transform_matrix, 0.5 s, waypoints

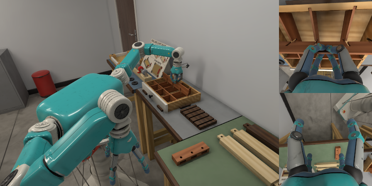R 428 -247 248, 0 0 -100, 0 100 0, 126, tips 0 -73 123, 72 0 123, 0 72 123, -72 0 123. L 320 580 108, -6 -1 -100, 100 7 -6, 4, tips 0 8 121, 9 0 123, 0 -9 123, -9 0 122. Base. Camera 679 -535 710, -45 74 -50, 88 47 -10
right matrix: -1.000 0.000 -0.002 0.428 0.000 1.000 0.000 -0.247 0.002 0.000 -1.000 0.248; gripper: 0.126; thumb: 0.000 -0.073 0.123; index: 0.072 0.000 0.123; middle: 0.000 0.072 0.123; ring: -0.072 0.000 0.123
left matrix: -0.075 0.995 -0.062 0.320 0.997 0.074 -0.007 0.580 -0.003 -0.063 -0.998 0.108; gripper: 0.004; thumb: 0.000 0.008 0.121; index: 0.009 0.000 0.123; middle: 0.000 -0.009 0.123; ring: -0.009 0.000 0.122
base: 0.000 0.000 0.000

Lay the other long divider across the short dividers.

right matrix: -1.000 0.000 -0.001 0.427 0.000 1.000 0.000 -0.247 0.001 0.000 -1.000 0.249
left matrix: -0.075 0.995 -0.061 0.317 0.997 0.075 -0.007 0.582 -0.002 -0.062 -0.998 0.106; gripper: 0.000; thumb: 0.000 -0.018 0.100; index: -0.031 -0.002 0.080; middle: 0.000 0.031 0.079; ring: 0.030 -0.002 0.082
